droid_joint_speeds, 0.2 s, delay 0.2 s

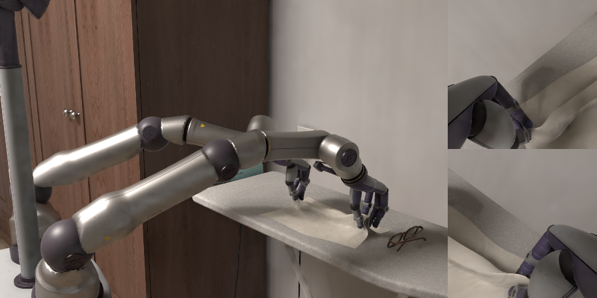R joints 1 58 39 -14 43 -9, 767 -313 920, 7 1 -100, 99 13 7, 0, tips 17 30 136, 22 46 135, 5 47 136, -12 53 134. L joints -31 71 45 -53 51 62, 727 -61 919, 5 1 -100, -99 -13 -5, 0, tips 15 -45 135, 23 -59 139, 6 -62 135, -12 -56 134. Camera -211 -1342 1488, 46 85 -26, 88 -48 -1

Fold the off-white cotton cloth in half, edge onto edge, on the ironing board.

[0.01, 0.14, -0.19, -0.03, 0.18, 0.00, 1.00, 0.000, 0.000, 0.000, 0.000, 0.000, 0.000, 0.000, 0.000, 0.000, 0.000, 0.000, 0.000, -0.04, -0.13, 0.18, -0.19, -0.05, 0.16, 1.00, 0.000, 0.000, 0.000, 0.000, 0.000, 0.000, 0.000, 0.000, 0.000, 0.000, 0.000, 0.000]
